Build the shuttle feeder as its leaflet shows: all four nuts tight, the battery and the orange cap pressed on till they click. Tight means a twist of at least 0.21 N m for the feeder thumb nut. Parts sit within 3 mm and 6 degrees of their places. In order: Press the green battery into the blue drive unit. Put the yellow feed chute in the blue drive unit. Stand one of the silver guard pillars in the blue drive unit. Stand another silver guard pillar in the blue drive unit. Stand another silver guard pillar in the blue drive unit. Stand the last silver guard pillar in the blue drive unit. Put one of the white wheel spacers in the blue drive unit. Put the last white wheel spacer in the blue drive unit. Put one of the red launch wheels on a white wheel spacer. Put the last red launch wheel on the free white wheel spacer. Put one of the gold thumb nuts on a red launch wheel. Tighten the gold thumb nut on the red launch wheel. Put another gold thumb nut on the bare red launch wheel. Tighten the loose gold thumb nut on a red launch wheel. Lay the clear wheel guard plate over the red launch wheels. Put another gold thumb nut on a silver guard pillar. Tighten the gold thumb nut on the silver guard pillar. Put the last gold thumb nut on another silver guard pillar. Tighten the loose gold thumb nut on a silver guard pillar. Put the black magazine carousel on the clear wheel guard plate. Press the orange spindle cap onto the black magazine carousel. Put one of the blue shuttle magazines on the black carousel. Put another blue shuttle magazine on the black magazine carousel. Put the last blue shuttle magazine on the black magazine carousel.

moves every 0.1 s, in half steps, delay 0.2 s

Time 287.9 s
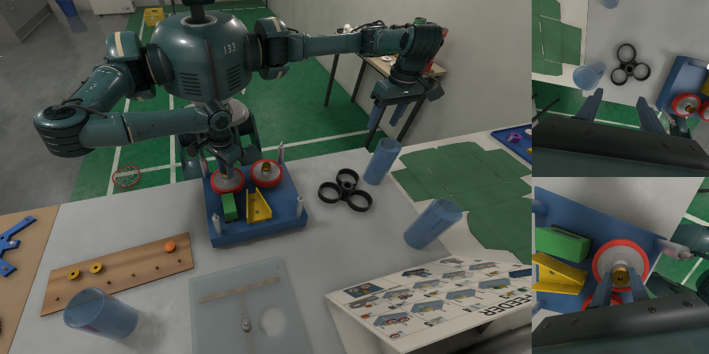C549 R471641375499600499433500574028e404573343 L583602386501600498403500475060e587571456

R502498498500610500500
R502498498500610500500
R502498498498610500500
R504500498498610500500e504498500
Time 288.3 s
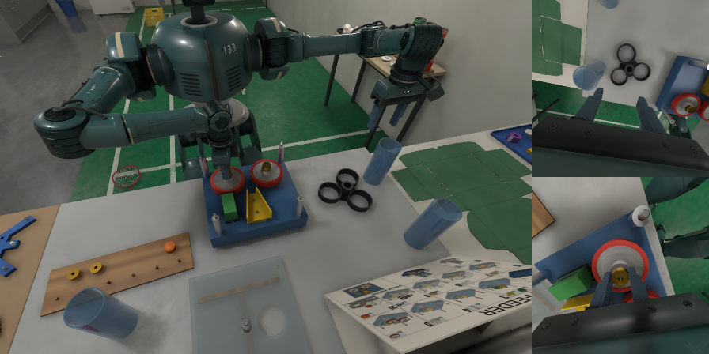C549 R470641375499600500505500600028e404574343 L583601386501600498403500475060e587571456

R504500498498610500500e504496500
R502498498500610500500e500498500
R500498500500608500500
R500498502498610500500
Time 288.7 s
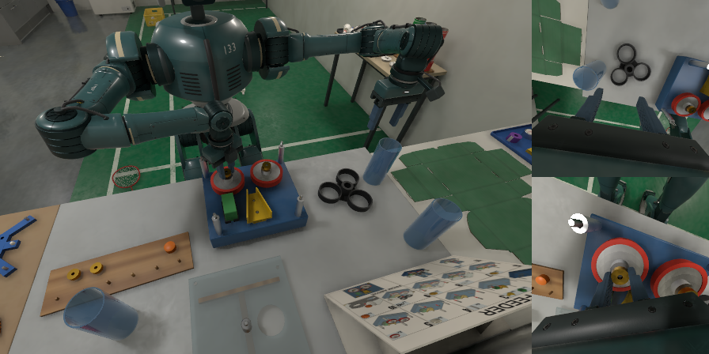C549 R471641375499600500568501574027e405574343 L583601386500600498403500475060e587571456

R500498502498610500493
R502500502500610500504
R502500502500606500500e502500500
R502500504500592498500e500496500
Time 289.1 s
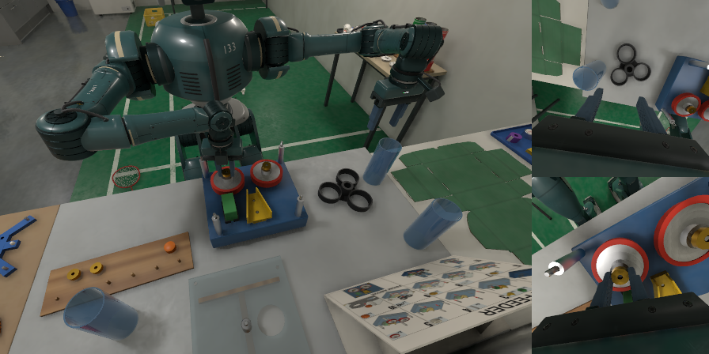C549 R471641375499600500600501503027e404575343 L583602386501600499403500475060e587571456

R502500504500572498500
R504500504500548500500
R504500504500530500500
R504500504502514498500
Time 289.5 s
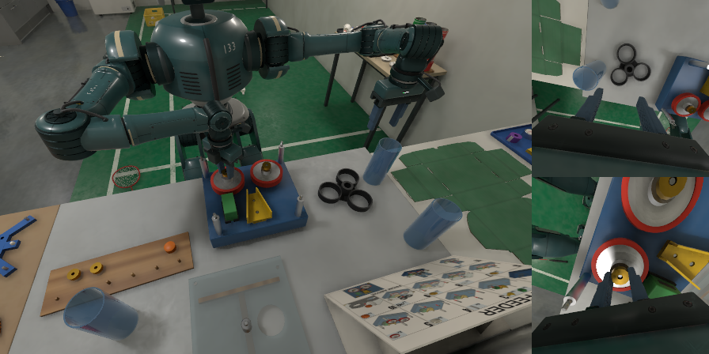C549 R470641375500600500581500441027e404575343 L583602386501600498403500475060e587570456

hold
hold
R504500504500500498515
hold
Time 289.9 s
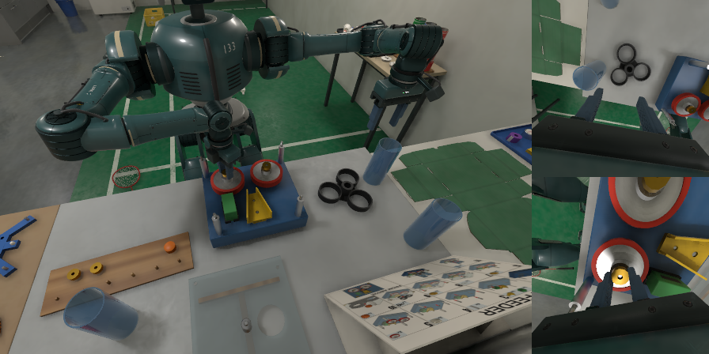C549 R470641376499600500572501430027e404575343 L583602386501600498403500475060e587570456

hold
hold
R500500498502492500500
R500500500500456500500
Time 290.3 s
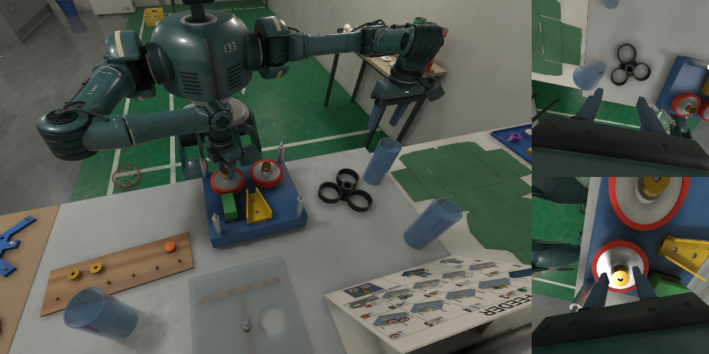C549 R471641376500600500572500430042e405575343 L583602386500600498403500475060e587570456

R500502500500418500500
R498502500500396500500
R498500500500392500500
R500498500500392500500
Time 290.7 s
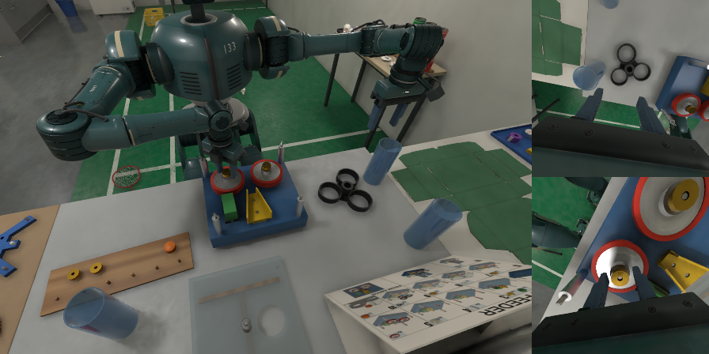C549 R471641376500600501593500463042e404575343 L583602386500600498403500475060e587570456

R500498498500392500500
R500498498500392500500e500490500
R500498500500392500500
R500498502498392500500
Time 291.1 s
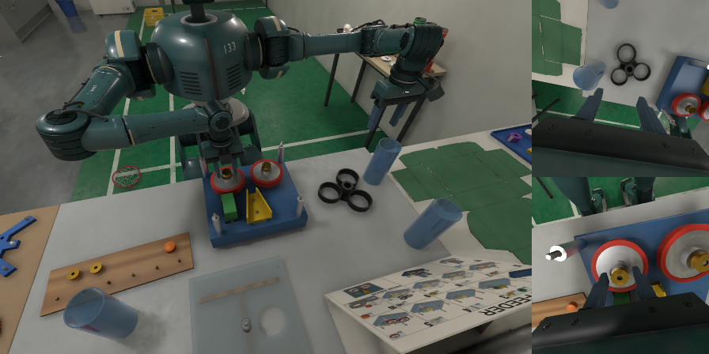C549 R471641376500600501592500539042e404575343 L583602386500600498403500475060e587570456

R500500502500392500500
R502500500500394500500
R502500498500392500500
R500500498500392500500
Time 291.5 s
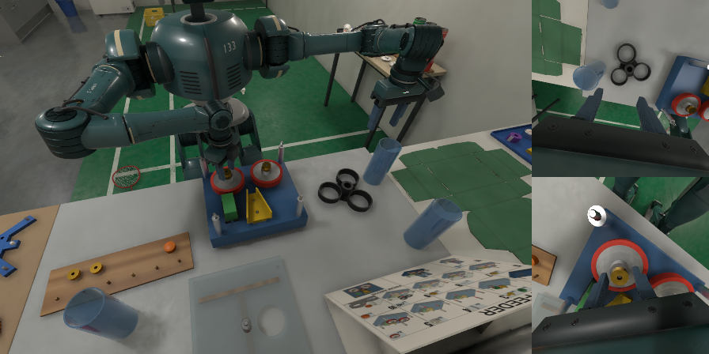C549 R471640376499600500538500593042e405574343 L583602386500600498403500475060e587570456

R500500498500392500500
R500500500500392500500
R500500500500394500500
R500500500500392500500e498492500
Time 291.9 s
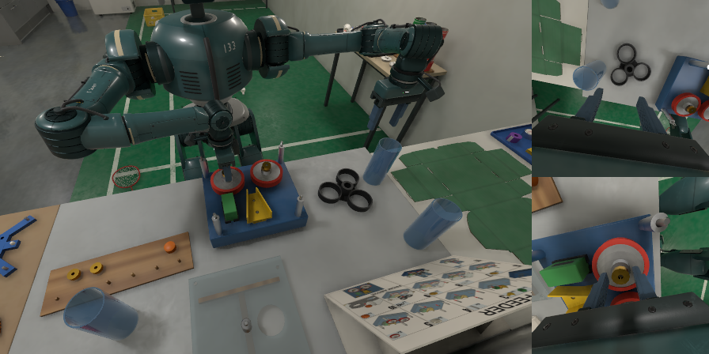C549 R471640375500600499462500592042e405574343 L583602386500600498403500475060e587570456

R500500500500392500500e498492500
R500500502500392500500e498496500
R502498502500392500500e500498500
R500500500500392500500e500498500
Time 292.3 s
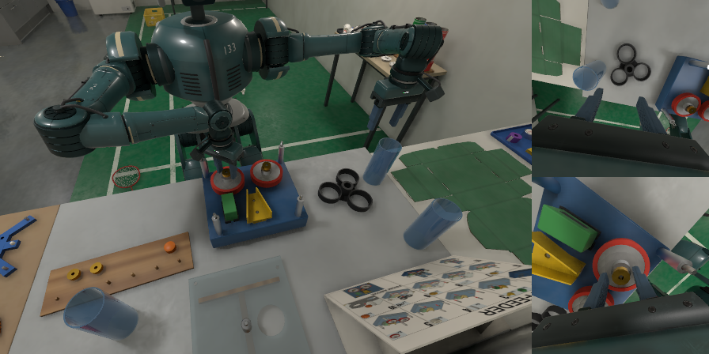C549 R471640375500600499408501539042e405573343 L583602386500600498403500475060e587571456

R500500498500394500500e500498500
R500502500500394500500
R500502500500392502500
R500502500500392502500
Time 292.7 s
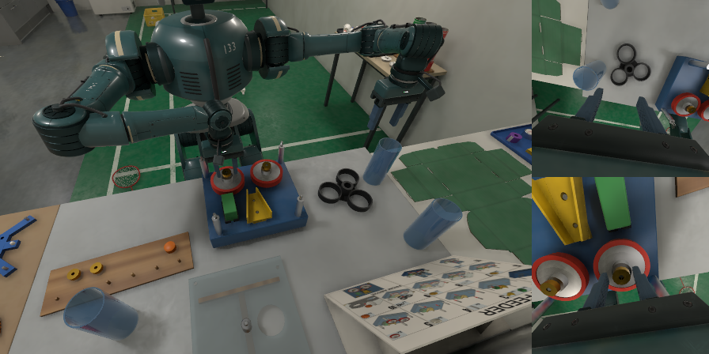C549 R471640375501600499407501463042e405573343 L583601386501600498403500475060e587570456

R498500500500392500500
R498500500500392500500
R500500500500396500500
R502500500500416500500
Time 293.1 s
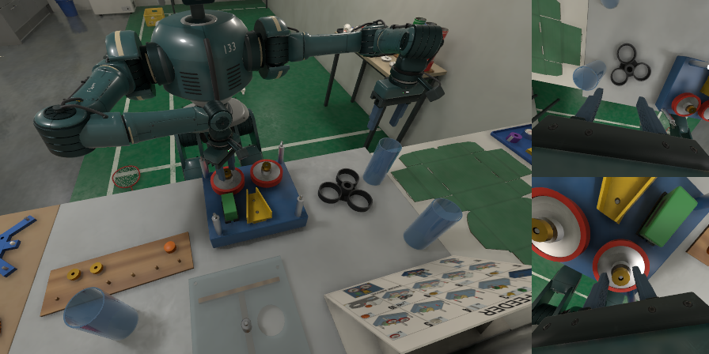C549 R471641376501600500460500408042e405573343 L583602386500600498403500475060e587570456

R500500500500436500500
R500500500500460500500
R500500500500478500500
hold
